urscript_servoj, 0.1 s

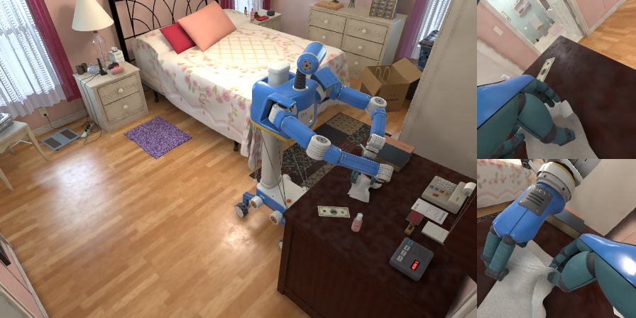R joints 84 35 -87 49 140 -74 -68, 630 -63 905, -24 0 -97, -2 100 1, 0, tips 14 41 122, 21 55 124, 4 57 124. L joints 71 37 -70 90 94 -52 -26, 542 -60 880, 1 0 -100, -7 100 0, 58, tips 15 -10 125, 21 -83 126, 4 -83 125. Torso joints 567. Base. Camera 1011 -1387 2121, -55 51 -66, 69 72 -2
servoj([1.4586, 0.6077, -1.5154, 0.8525, 2.4456, -1.2988, -1.1788]) # right
rq_move(255) # right
set_thumb([0.014, 0.041, 0.122]) # right
set_index([0.021, 0.055, 0.124]) # right
set_middle([0.004, 0.057, 0.124]) # right
servoj([1.2473, 0.6437, -1.2259, 1.5723, 1.6379, -0.9147, -0.4468]) # left
rq_move(100) # left
set_thumb([0.015, -0.010, 0.125]) # left
set_index([0.021, -0.083, 0.126]) # left
set_middle([0.004, -0.083, 0.125]) # left
set_torso([0.567])
set_base([0.000, 0.000, 0.0000])

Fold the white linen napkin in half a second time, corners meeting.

set_thumb([0.016, 0.050, 0.119]) # right
set_index([0.020, 0.049, 0.121]) # right
set_middle([0.004, 0.054, 0.123]) # right
servoj([1.2519, 0.6373, -1.2193, 1.5507, 1.6501, -0.9237, -0.4635]) # left
rq_move(99) # left
set_index([0.021, -0.084, 0.126]) # left
set_middle([0.004, -0.084, 0.125]) # left
set_base([0.000, 0.000, -0.0003])
